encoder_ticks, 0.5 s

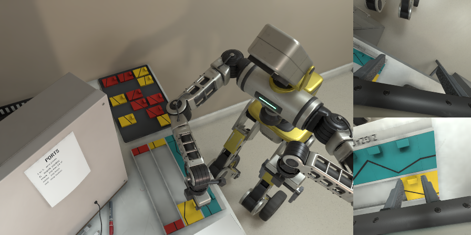R joints 77 5 -78 70 74 -95 82, 491 22 43, 2 0 -100, 33 95 1, 38. L joints 102 60 -76 130 -69 104 -106, 309 209 197, 0 0 -100, 0 100 0, 110. Torso joints 295. Base. Camera 872 309 1176, -42 -44 -80, -72 69 1
2928,2100,1161,2846,2885,963,2986,38,3208,2727,1182,3526,1258,3233,836,110,295,0,0,2048

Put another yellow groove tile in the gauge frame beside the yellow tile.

2925,2285,1210,3047,2923,903,2992,38,3207,2728,1182,3526,1257,3233,836,110,295,0,0,2048
